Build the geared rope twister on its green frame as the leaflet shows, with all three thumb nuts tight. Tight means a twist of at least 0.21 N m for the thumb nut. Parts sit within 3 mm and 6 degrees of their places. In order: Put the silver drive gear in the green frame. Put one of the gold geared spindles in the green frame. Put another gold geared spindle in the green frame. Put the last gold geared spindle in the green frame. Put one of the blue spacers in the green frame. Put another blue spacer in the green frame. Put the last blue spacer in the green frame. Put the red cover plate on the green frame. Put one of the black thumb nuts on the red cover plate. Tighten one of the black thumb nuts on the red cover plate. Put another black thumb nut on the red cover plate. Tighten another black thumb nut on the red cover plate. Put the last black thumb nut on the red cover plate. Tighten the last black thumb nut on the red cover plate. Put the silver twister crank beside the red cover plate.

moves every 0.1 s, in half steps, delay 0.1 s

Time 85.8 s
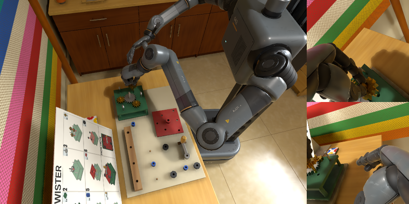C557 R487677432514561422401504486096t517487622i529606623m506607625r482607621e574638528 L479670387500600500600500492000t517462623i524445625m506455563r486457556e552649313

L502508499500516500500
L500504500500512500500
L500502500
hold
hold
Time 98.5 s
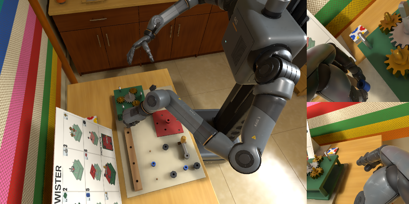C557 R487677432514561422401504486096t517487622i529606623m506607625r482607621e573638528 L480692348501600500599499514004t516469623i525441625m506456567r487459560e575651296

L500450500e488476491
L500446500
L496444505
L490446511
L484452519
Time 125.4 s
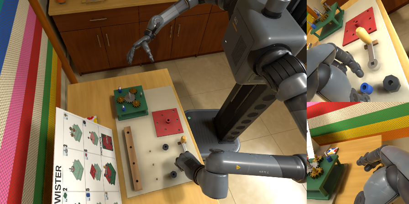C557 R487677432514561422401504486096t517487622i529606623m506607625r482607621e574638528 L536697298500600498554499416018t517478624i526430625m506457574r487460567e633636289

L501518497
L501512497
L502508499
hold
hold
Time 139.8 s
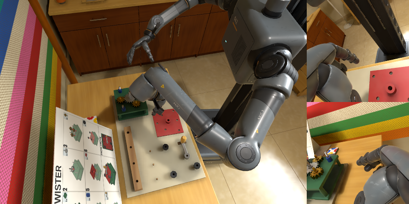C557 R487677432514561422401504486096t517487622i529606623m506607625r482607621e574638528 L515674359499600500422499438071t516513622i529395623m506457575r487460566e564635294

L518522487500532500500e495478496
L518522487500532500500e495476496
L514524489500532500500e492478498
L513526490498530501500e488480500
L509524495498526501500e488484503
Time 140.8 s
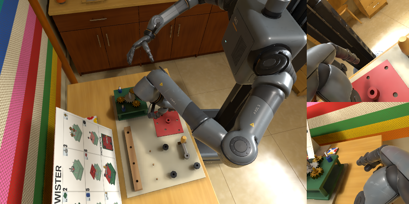C557 R487677432514561422401504486096t517487622i529606623m506607625r482607621e573638528 L520685356498600500403499477071t516513622i529395623m506457575r487460566e560629295

L500500500
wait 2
Lm500500504
Li500499500m500498520
Lm500477541
Lm500445544
Lm500446528
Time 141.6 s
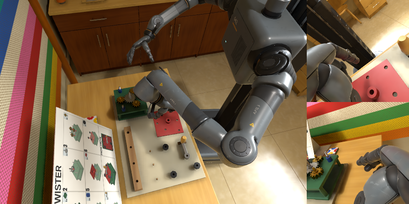C557 R487677432514561422401504486096t517487622i529606623m506607625r482607621e573638528 L520685356498600500403498477077t516513622i529394623m506447607r487460566e560629295

Lm500459508
Lm500481500
hold
Lt500497501i499507501m500504500
L500504500t500492502i499512502m500511500
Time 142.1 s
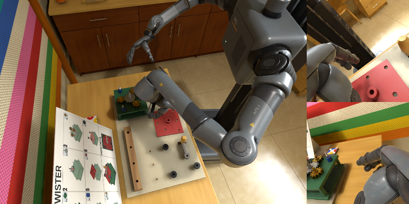C557 R487677432514561422401504486096t517487622i529606623m506607625r482607621e573638528 L520685356498600500403498477096t516513622i529394623m506393625r487460566e560629295

L500510500t500489502i499515501m500511500
L500516500t500490501i499512500m500511500e498500501
L502520499t500488500i499510500m500511500
L502522499t500490500i499511500m500512500
L501524502t500490500i499511500m500512500
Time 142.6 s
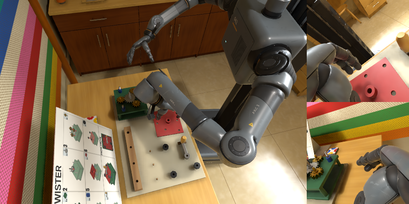C557 R487677432514561422401504486096t517487622i529606623m506607625r482607621e573638528 L520689356498600500403499477068t517497624i527414625m506412625r487460566e560630295

L501524502t500490500i499509500m500511500
L502522499t500490500m500505500
L502522499t500496500i500501500
L500522500t500498499i500503499m500503499r500500499
L500520500i500501500m500502500r500500501
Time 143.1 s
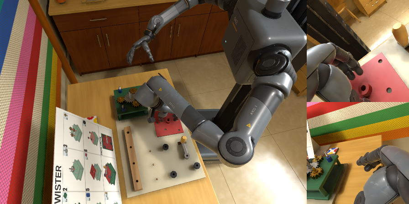C557 R487677432514561422401504486096t517487622i529606623m506607625r482607621e573638528 L520696356499600500403499477045t517485624i526424625m506423625r487460566e560633296

L500516500i500501500m500501500
L500512500t500495500i500502500m500502500r500500499
L500508500t500498501i500499500m500501500r500501500
Lt500498501i500501500m500502500r500500499
Li500498500m500499500r500500501
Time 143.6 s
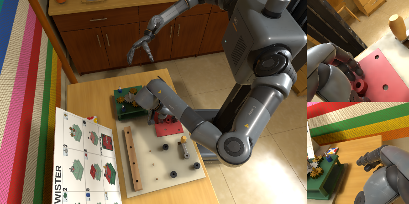C557 R487677432514561422401504486096t517487622i529606623m506607625r482607621e573638528 L520699356498600500403498477040t517482624i526426625m506426625r487460566e560634296

Lt500499500m500499500
hold
Lt500496500i500503500m500503500
Lt500494500i500505500m500505500
Lm500505500
Lt500494500i500505500m500505500
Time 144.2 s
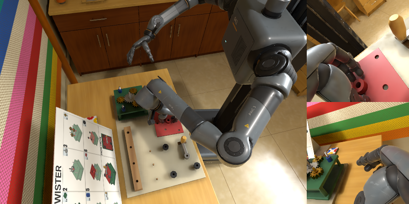C557 R487677432514561422401504486096t517487622i529606623m506607625r482607621e573638528 L520699356498600500403498477032t517478624i526429625m506429625r487460567e560634296

Lt500494500i500505500m500505500
Lt500494500i500505500m500505500
Lt500494500i500505500m500505500
Lt500494499i500505500m500505500
Lt500493499i500505500m500505500
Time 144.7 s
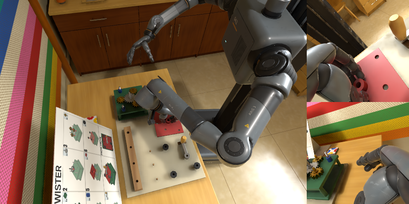C557 R487677432514561422401504486096t517487622i529606623m506607625r482607621e573638528 L520699356498600500403498477019t517471624i525436625m506436625r487460567e560634296

L500502500t500496500i500500499m500500499
Lt501492498i500504499m500504498r500500499
Lt502484495i499508498m500507497r500500497
Lt502478492i499511497m500511496
Lr500500497
Li499512496m500511496r500500497
Lr500500497
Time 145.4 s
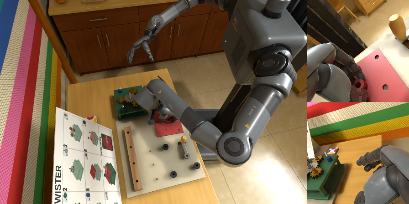C557 R487677432514561422401504486096t517487622i529606623m506607625r482607621e573638528 L520699356498600500403498477015t517469624i525437625m506437624r487460563e560634296

Lr500500497
hold
Lr500500497
hold
hold
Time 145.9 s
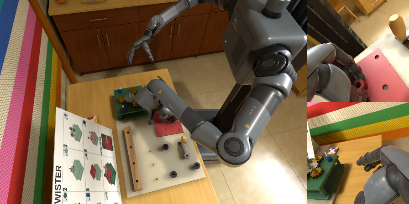C557 R487677432514561422401504486096t517487622i529606623m506607625r482607621e573638528 L520699356498600500403498477015t517469624i525438625m506438625r487460558e560634296

L500500500r500499498
L500498500
L501494502t502482494i499509497m500509496r500499499
L501490502t501485496i499508498m500507497r500498499
L500486500t502484495m500508496
L500486500t502482494i499509497m500509496
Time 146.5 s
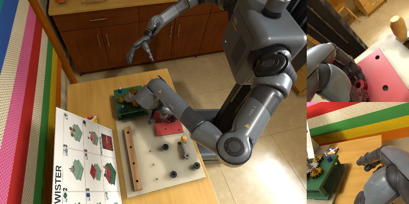C557 R487677432514561422401504486096t517487622i529606623m506607625r482607621e573638528 L520697356498600500403498477015t517469624i525438625m506437625r486457556e560633296

L500486500t502480493i499510496m500510496
L500486500t502479493i499511496
hold
Lm500511496
hold
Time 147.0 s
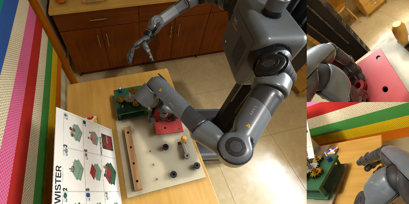C557 R487677432514561422401504486096t517487622i529606623m506607625r482607621e574638528 L520695356498600500403498477015t516469624i525438624m506437625r486457556e560632296

hold
L500496500
L500492500500498500500
L500486500500492500500
L501482502500488500500
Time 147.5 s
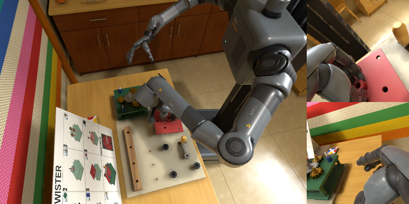C557 R487677432514561422401504486096t517487622i529606623m506607625r482607621e573638528 L520694356498600500403498474015t516469624i525438624m506437625r486457556e560632295

L501478502500482500500
L500474500500478500500
L501470497500472500500
L502468499500466500500
L502464499500464500500
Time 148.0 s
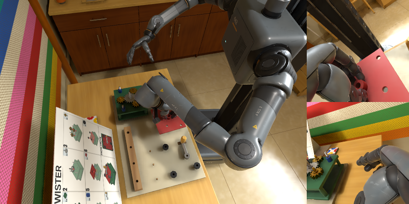C557 R487677432514561422401504486096t517487622i529606623m506607625r482607621e573638528 L520687356498600500412498453015t516469624i525438624m506437625r486457556e564628292

L500464500500464500500
L500462500502466499500e523470484
L501460502502466499500
L500460500500464500500
L502462499500464500500
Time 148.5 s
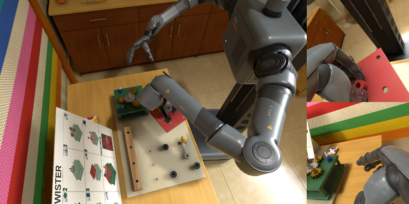C557 R487677432514561422401504486096t517487622i529606623m506607625r482607621e574638528 L520677355499600499432499427015t516469624i525438624m506437625r486457556e571620287

L502462499500466500500
L501464502500466500500
L499466503500464500500
L498468501500464500500t504479493i499510497m500512495
L497470502502466499500
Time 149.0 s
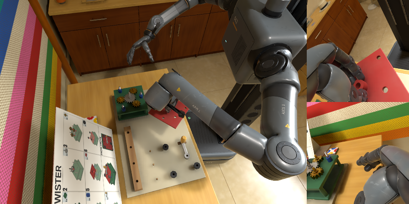C557 R487677432514561422401504486096t517487622i529606623m506607625r482607621e574638528 L519668355499600498460498408015t516469624i525438624m506437625r486457556e579612284

L492474503501466502500
L489478505501466502500
L485482507500464500500
L482488509500464500500
L479492511500466500500
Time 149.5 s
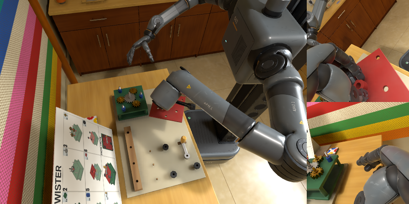C557 R487677432514561422401504486096t517487622i529606623m506607625r482607621e574638528 L516663356499600498492498400015t517469624i525438625m506438625r486457556e584606283

L477496512500466500500
L475498513501466502500e503490501
L473500514501464502500
L469498515500464500500
L469498515500466500500
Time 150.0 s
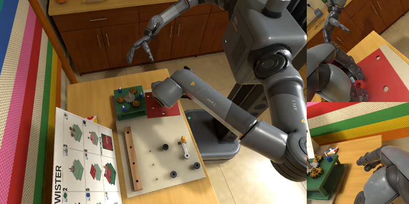C557 R487677432514561422401504486096t517487622i529606623m506607625r482607621e574638528 L509663359500600499525498403015t517469624i525438625m506438625r486457556e583606283

L467498516498466501500
L467498518499464503500
L465498519501464502500
L465496519501466502500t501479493
L464498518498466501500
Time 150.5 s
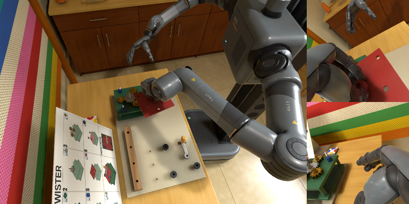C557 R487677432514561422401504486096t517487622i529606623m506607625r482607621e573638528 L500663363501600499555499416014t517469624i525438625m506438625r486457556e579609284

L464498518498464501500
L463498520501464502500
L465498519501464502500
L464498518498464501500e466520514
L466496517498466501500
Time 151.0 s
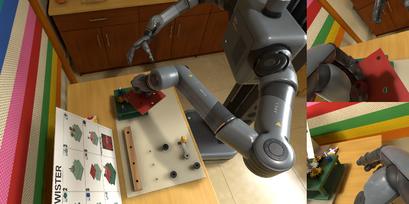C557 R487677432514561422401504486096t517487622i529606623m506607625r482607621e573638528 L491663368501600499579498439014t516469624i525439624m506438625r486457556e570616287

L467496518501466502500
L468498517501464502500
L470500516500464500500
L472498515498464501500
L473498514498466501500
